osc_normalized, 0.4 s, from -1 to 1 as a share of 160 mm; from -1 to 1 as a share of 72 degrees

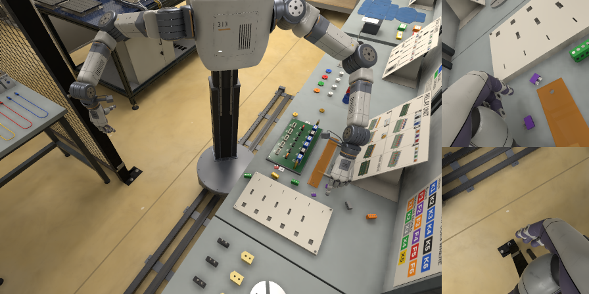R 62 -582 102, -66 24 -71, 67 -24 -71, 96, tips 15 -12 123, 21 106 124, 4 106 125, -13 107 122, -28 104 102. L 553 328 35, 0 1 -100, -82 57 0, 69, tips 15 12 123, 15 -101 125, 6 -43 75, -9 -40 66, -21 -39 60. Base. Camera 984 -191 910, -62 9 -78, 17 99 -2

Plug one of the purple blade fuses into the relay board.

[0.000, 0.000, 0.000, 0.000, 0.000, 0.000, -1.00, 0.000, 0.000, 0.000, 0.000, 0.000, 0.000, 0.000, 0.000, 0.000, 0.000, 0.000, 0.000, 0.000, 0.000, 0.000, -0.005, -0.006, -0.052, -0.005, 0.004, -0.007, 0.19, 0.001, -0.131, 0.004, 0.000, 0.098, 0.005, 0.000, 0.000, 0.000, 0.000, 0.000, 0.000, 0.000, 0.000, 0.000, 0.000, 0.000, 0.000]
